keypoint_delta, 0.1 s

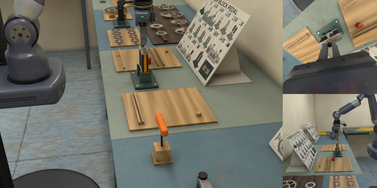R 1 438 1235, 0 100 0, 8 0 100, 16. Base. Camera 1456, -1 47 88, 100 2 0

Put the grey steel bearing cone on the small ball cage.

R501502501499499504499499495 B500500500
